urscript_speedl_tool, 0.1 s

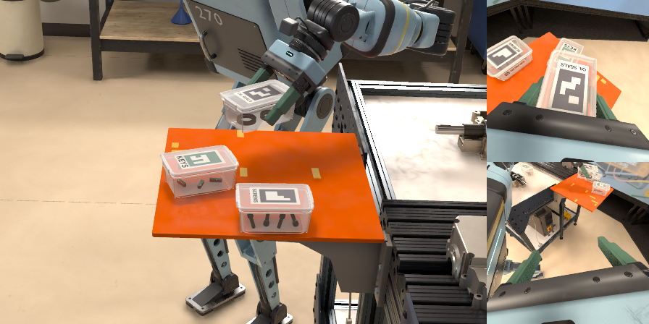R -208 520 1837, 46 58 -67, -67 -26 -69, 110. L 50 617 1294, -61 68 -40, -54 0 84, 77. Camera 1724, 2 49 87, 100 -4 0

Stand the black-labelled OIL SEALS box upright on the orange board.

speedl(in_tool([0.000, 0.000, 0.000, 0.00, 0.00, 0.00]), a=5) # right
rq_move(0) # right
speedl(in_tool([-0.007, 0.161, 0.057, -0.54, 0.03, 0.42]), a=5) # left
rq_move(94) # left
